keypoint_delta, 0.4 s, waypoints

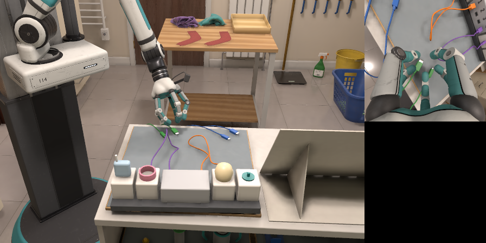R -29 640 1046, 31 76 -57, -95 19 -26, 46, tips 0 -31 147, 29 -10 146, 18 25 146, -18 25 146, -30 -9 146. Base. Camera 1560, 0 53 85, 100 0 0

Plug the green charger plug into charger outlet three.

R500512500495501498503499501t500501500i500500500m500500500r500500500l500500500 B500500500
